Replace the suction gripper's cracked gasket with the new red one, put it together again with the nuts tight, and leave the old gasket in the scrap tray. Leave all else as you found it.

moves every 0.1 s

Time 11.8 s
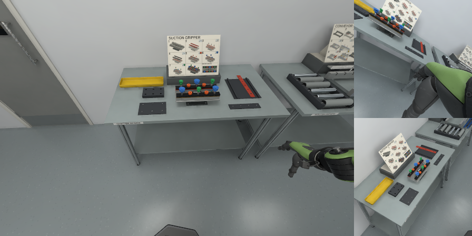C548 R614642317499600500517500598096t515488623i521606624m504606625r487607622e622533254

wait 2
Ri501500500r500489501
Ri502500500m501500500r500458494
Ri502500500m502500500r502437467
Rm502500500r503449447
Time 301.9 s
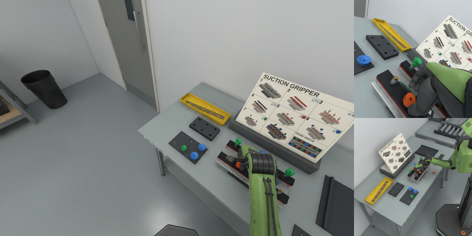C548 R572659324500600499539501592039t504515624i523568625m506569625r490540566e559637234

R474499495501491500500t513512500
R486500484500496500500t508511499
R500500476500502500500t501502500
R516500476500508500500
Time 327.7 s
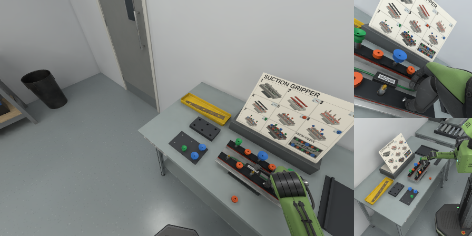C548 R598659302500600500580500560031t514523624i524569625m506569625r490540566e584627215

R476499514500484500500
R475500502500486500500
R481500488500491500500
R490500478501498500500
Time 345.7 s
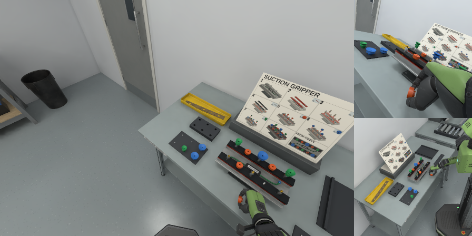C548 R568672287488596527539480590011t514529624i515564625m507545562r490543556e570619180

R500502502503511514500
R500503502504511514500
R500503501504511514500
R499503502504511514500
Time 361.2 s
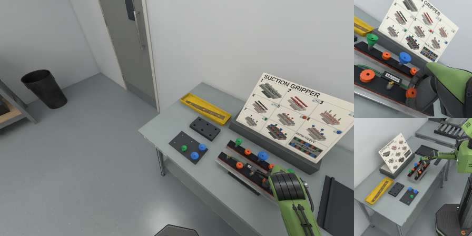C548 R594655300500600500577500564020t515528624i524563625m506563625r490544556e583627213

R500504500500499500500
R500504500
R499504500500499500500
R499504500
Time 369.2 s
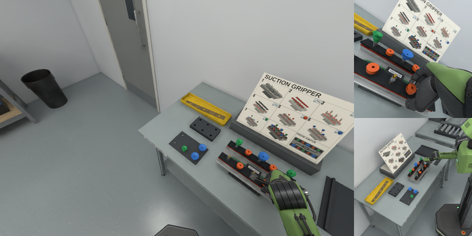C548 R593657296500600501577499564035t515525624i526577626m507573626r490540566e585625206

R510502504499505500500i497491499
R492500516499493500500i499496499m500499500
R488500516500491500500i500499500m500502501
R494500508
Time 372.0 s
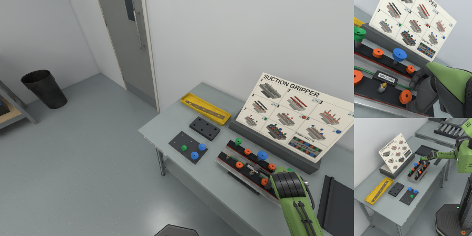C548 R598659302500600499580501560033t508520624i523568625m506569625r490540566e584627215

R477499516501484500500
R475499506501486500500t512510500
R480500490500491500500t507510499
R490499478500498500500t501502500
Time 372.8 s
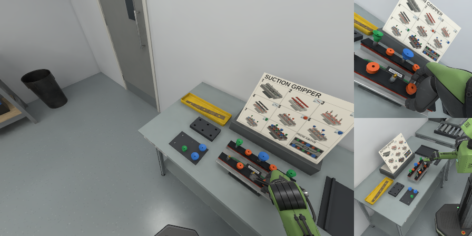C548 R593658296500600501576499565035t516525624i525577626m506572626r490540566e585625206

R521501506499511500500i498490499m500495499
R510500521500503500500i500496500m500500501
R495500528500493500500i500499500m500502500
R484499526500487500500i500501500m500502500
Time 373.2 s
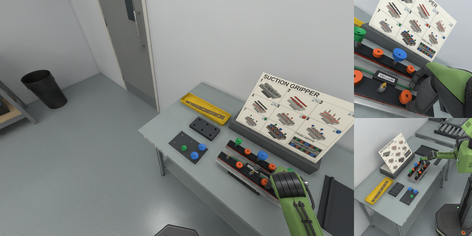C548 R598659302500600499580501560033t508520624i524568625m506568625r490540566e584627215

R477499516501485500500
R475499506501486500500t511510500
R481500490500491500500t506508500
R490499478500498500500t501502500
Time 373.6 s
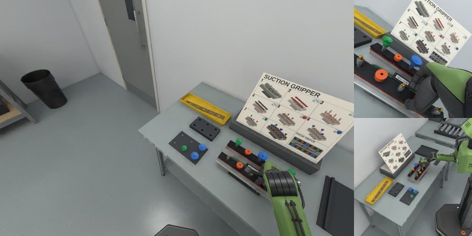C548 R589658304500600500568500574029t517525624i523569625m506569625r490540566e578630214

R504500472500506500500t498499500
R516501474500512500500
R524503482499516500500m498488498
R527502491498517500500m499485497
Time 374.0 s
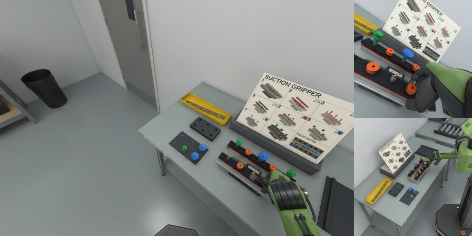C548 R593658296500600501576500565035t515524624i526577626m506573626r490540566e585625206

R521501506499511500500i498491499m500494499
R510499521500503500500m500501500
R496500528500494500500i500499500
R485499525500487500500i500501500
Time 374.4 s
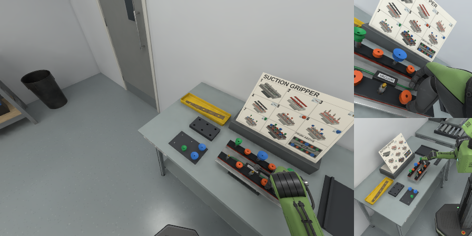C548 R598659302500600499580501560033t508520624i524568625m506569625r490540566e584627215

R476499516501484500500t508505500
R474498506501486500500t514509500
R480500492500491500500t510510500
R490500479500498500500t502502500
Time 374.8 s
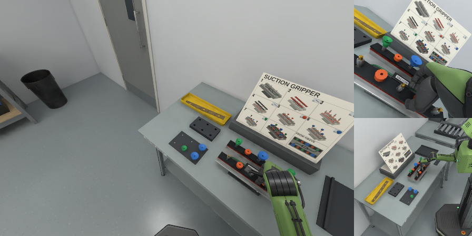C548 R589658304500600500567500574029t517525624i524569625m506569625r490540566e578630214

R505500472500506500500t498499500
R516500473500512500500t497498500
R524502482499516500500m498489498
R528503490498517500500m497484497
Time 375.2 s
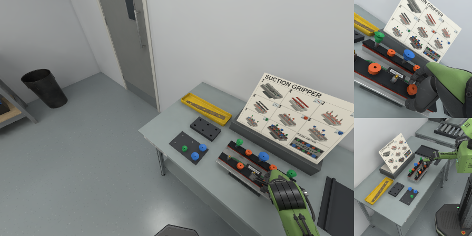C548 R593658296500600501576499565035t516525624i528576626m507574626r490540566e585625206

R524502503499512500500i496492499
R513499518500504500500m500499500
R496499527500494500500i500499500m501503500
R483500527500487500500
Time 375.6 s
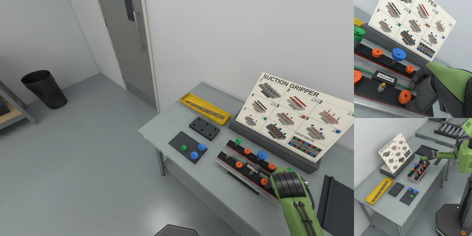C548 R598659302500600499580500560031t508521624i524568625m506567625r490540566e584627215

R476499517501484500500m500502500
R474498507501486500500t517505501
R479498493500491500500t518509501
R489499481500498500500t505503500
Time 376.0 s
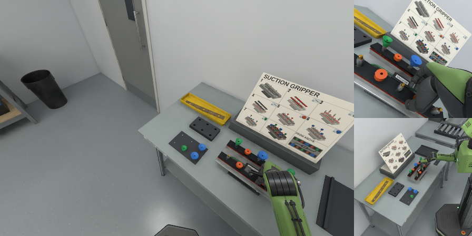C548 R589658304500600499567500574029t517525624i524569625m506569625r490540566e578630214

R505500473501506500500t499500500
R517501473500512500500m500499500
R526503480498517500500t497499500
R527503489498517500500m497486497
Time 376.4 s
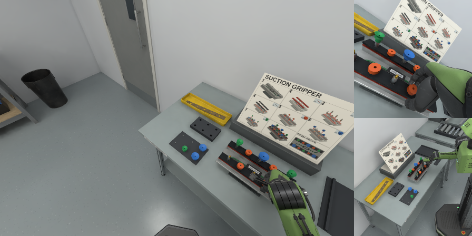C548 R593658296500600501576499565035t516525624i527576626m507574626r490540566e585625206

R512501502499506500500i496492499
R493498515500493500500m500499500
R488498516500491500500i500499500
R493499509m500502501
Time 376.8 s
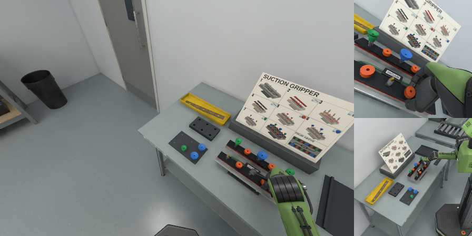C548 R594658300500600500575500566029t515524624i523569625m506568625r490540566e583627212

Ri500501500
Ri500501500m500501500
hold
hold
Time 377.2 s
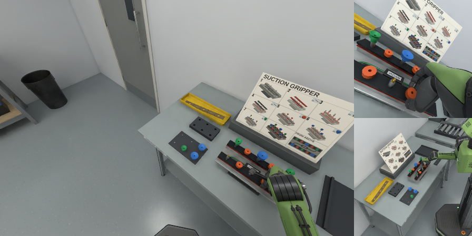C548 R593658301500600500575500566030t515524624i524569625m506569625r490540566e582628212

R499500501
hold
hold
R500500500
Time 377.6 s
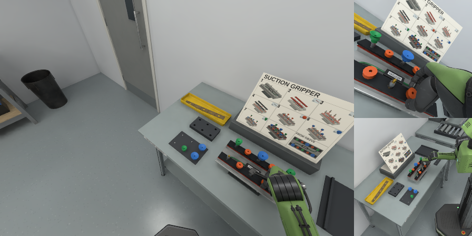C548 R593658301500600500575500566030t515524624i524569625m506569625r490540566e582628212

R499498500
R499488501500503500500
R500476501500506500500
R501468500500508500500
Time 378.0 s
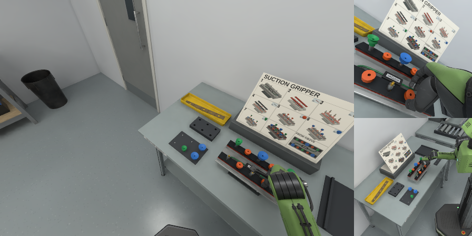C548 R593653301500600500578500563030t515524624i524569625m506569625r490540566e583628214

R500468500500509500500
R500479500
hold
hold
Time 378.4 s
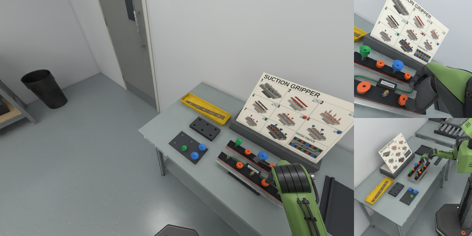C548 R593645301500600500582500557030t515524624i524569625m506570625r490540566e585627220

hold
hold
hold
Rt500496501i500505501m500496498
Rt500485502i498517502m499483487
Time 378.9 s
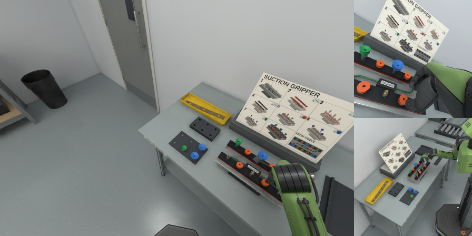C548 R593645301500600500582500557031t515524624i524570626m506569625r490540566e585627220

Rt500473501i494528501m499474467
Rt500469498i493529497m500481461
Rt500477497i493519496m501492466
Rm501498484
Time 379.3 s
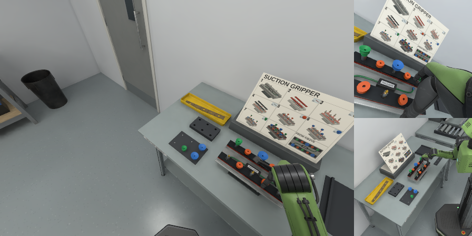C548 R593645301500600500582500557065t515492624i517601625m506544583r490540566e585627220

Rm501498493
Ri500502499m500500496
R500501500t500503501i500496501
R500509500500496499500t500512501i500488501
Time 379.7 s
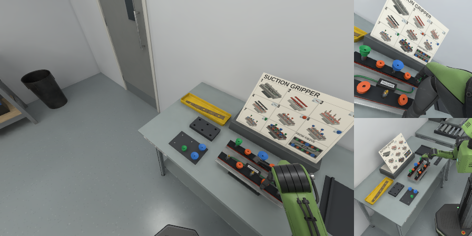C548 R593645301500600500582500557069t515488623i515602625m506543575r490540566e585627220

R500517501500492498500t500516501i500488500
R500517500500487496500t500513500
R499512500500484495500t500511500i500490500
R498508500500483493500t500513500i500487500
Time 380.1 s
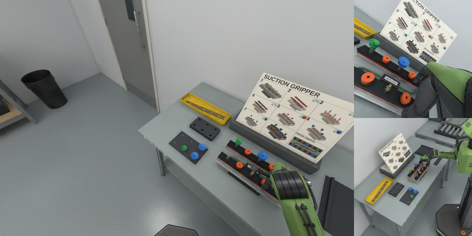C548 R594651301505600500572496570046t515505624i515589625m506543574r490540566e585627214

R498506500500483493500t500514500i500487500
R498505500499484493500t500511500i500490500
R498504500499484492500t500502500i500497500
R499504500498484492500t501505499i501493499m500500498r500500498
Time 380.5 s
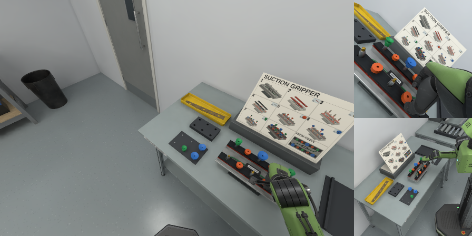C548 R593653301515599501553491584025t515519624i515575625m506543574r490540566e585625208

R499504500498484492500t500502500i500498500m500500501r500499500
R498505500498484492500t500503500i500495500m500501500r500500499
R498505500498484491500i499501500m500500501r500500501
R498504500497485491500i500501500
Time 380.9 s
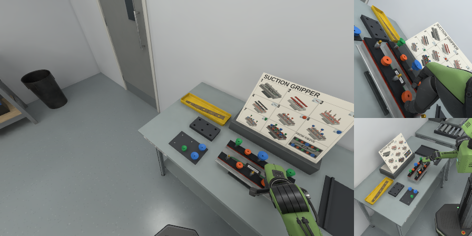C548 R593655301527596503531488595021t515521624i515571625m506544574r490540565e586624205

R498504499496485491500
R498505500496485490500
R498505500495485490500
R498505500495486490500
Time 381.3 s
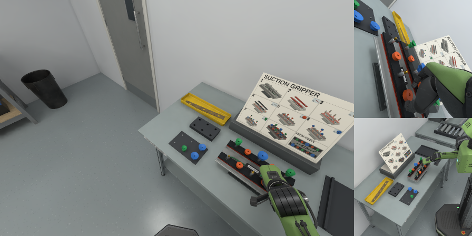C548 R593656301540592504508492599022t515521624i515573625m506543574r490540566e584624203

R498505500495487490500
R498506499495488491500
R498505500496490493500
R499503500497495496500
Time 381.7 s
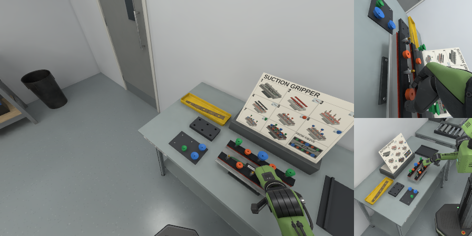C548 R593658301550586506490499600022t515521624i515573625m506543574r490540566e581625202

hold
R500500500500500500500
hold
hold
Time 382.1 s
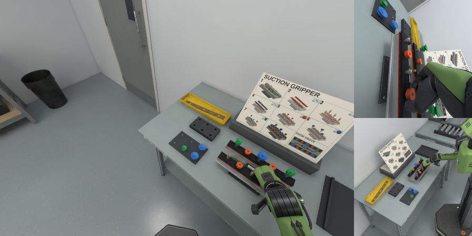C548 R593659301551586506489500599022t515521624i515573625m506543574r490540566e581626202

R499499500
hold
Rt500505500i500496500
R500500500
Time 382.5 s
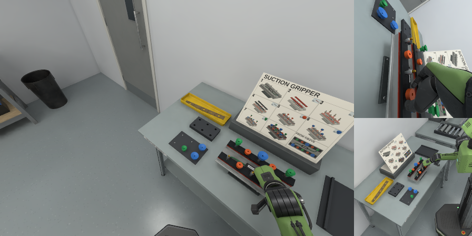C548 R593658301551586506489500599019t515523624i516571625m506543574r490540566e581626202

Ri500496500
Rt500504500i500496500
Rt500499500i500496500
Ri500496500
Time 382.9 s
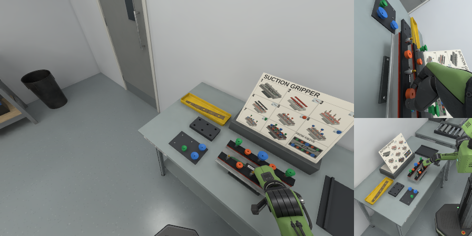C548 R593658301551586506489500599015t515525624i516566625m506543574r490540566e581626203

Ri500496500
Ri500495500
Ri500495500
Rt500508499i500492498
Rt502527491i504475489m500500498r500500498
Rt505542480i508461477m500500497r500500497
Rt506546476i510458473m500500497
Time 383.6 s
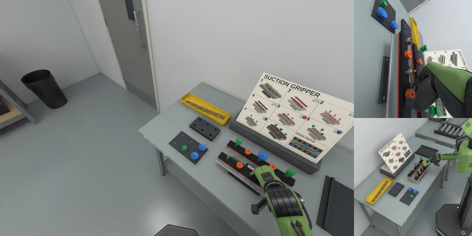C548 R593658301551586506489500599010t515527624i515561625m506543572r490540564e581626202

Rt506546476i510457472m500500497r500500497
Rm500500497r500500497
Rm500500497
Rm500500497r500500497
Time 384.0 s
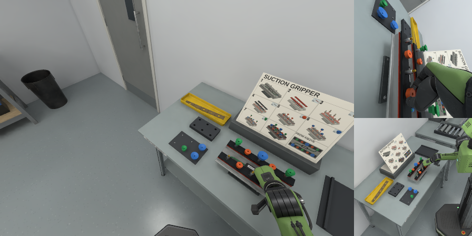C548 R593658301551586506489500599009t515529624i515562625m506544568r490540561e581626202

R500499501500502501500
R500499501499506503500m500500497r500501497
R500498502499510505500
R501498502500511506500m500500497r500501498
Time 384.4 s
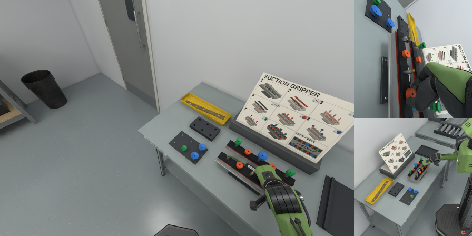C548 R593658301547589501498500600009t514529624i516562625m506544565r490541557e580626204

R501498501500511506500
R501498501500511506500
R501498501500510505500m500501499r500502499
R501498500500507504500
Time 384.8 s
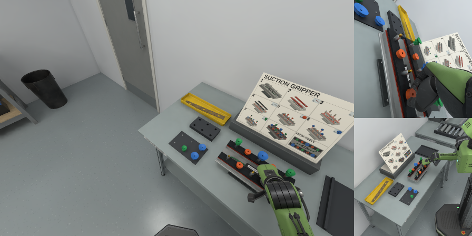C548 R593658301539592495512500599010t511528624i516562625m506544563r490543556e580628207

R501498500500506503500
R501498500500506503500t511545476i509457473
R501498500500506503500
R501498500500506503500
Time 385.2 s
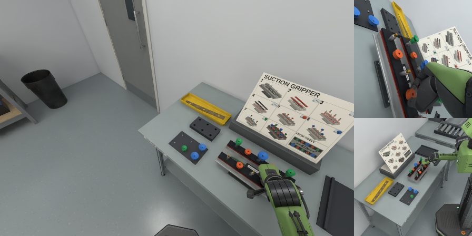C548 R593658301535594494520500598010t510528624i516562624m506545563r490543556e580628209

R501498499500506502500t513545475
R501498499500506502500
R501498499500506502500
R501498499500506503500
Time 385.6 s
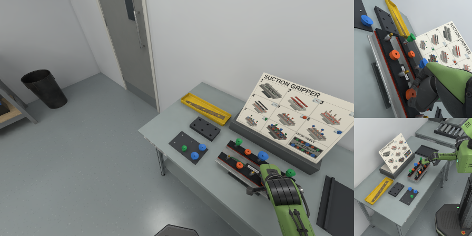C548 R593658301531595492527499596010t510528624i517562624m506545563r490543556e580628209

R501498499500506503500t514546475i509457474
R501498499500506503500
R501498499500506503500
R501498499500506503500
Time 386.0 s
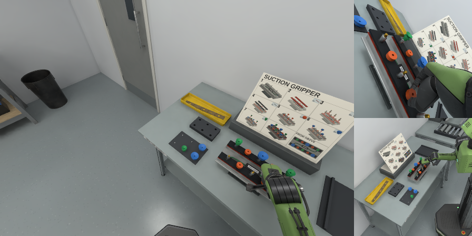C548 R593658301526596491534499594010t510529624i516562624m506545563r490543556e581628210

R501498499500506503500t515546474i509458474
R501498499500507503500
R501498499501507503500
R501498498501506503500t516546474i509458475
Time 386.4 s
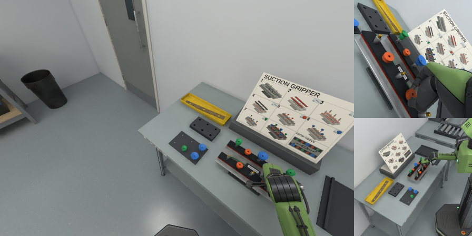C548 R593658301522597491541499591010t510528624i516562624m506545563r490543556e581628211

R501498498501506502500
R501499499500506502500
R501499499500507503500
R501498498501507503500
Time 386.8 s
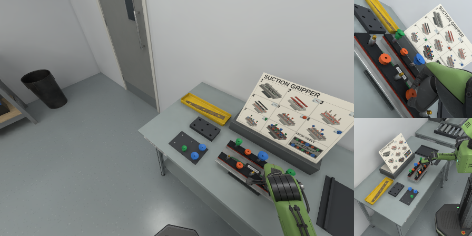C548 R594658301517598491548500588010t511529624i516562625m506545563r490543556e581628212

R501499498501507503500t517546474i509459476
R501499498501506502500
R501499498500505502500
hold
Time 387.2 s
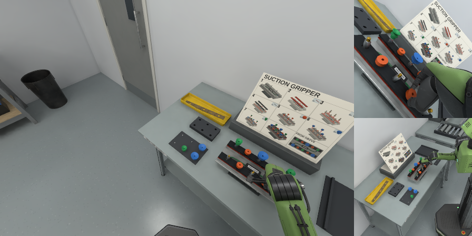C548 R594658301514599491553500585010t511528624i516562624m506545563r490543556e581628212

Rt518546473
hold
hold
Rt510526491i503477491
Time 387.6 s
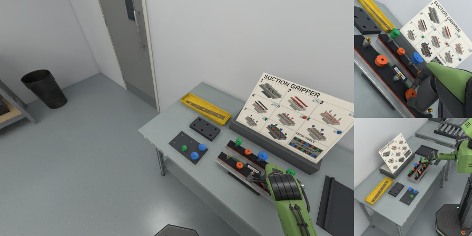C548 R594658301514599491553500585010t512529624i516562625m506545563r490543556e581628212

Rt499500500i500499500
Rt499499500i501501500
R500499498t500498500i501502500
Rt501497500i501503500
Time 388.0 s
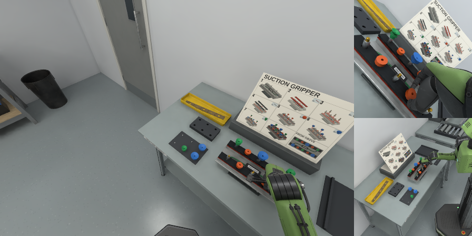C548 R594658301514599491554500584014t511526624i516566625m506545563r490543556e581628213

Rt502491500i500507500m500499503r500499502
Rt503493500i499510500m500500506r500499505
Rt503496500m500500506r500499505
Rt502500500i499501500m500500506r500499505
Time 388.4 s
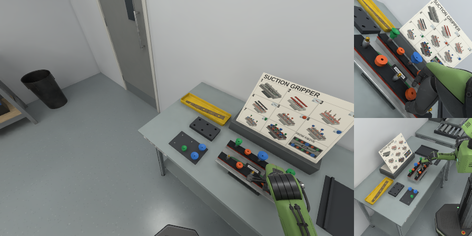C548 R594658301514599491554500584026t514519624i516575625m506544569r490542560e581628213

Rt501501500m500499505r500499505
Rt501501500m500499504r500499504
Rr500499503
hold
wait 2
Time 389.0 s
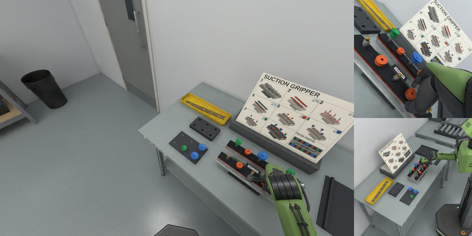C548 R594658301514599491554500584023t515520624i515573625m506543573r490540566e581628213

R500499500501501500500
R500494500502506502500m500501501
R501489499504510503500t500501500
R501486500505513504500
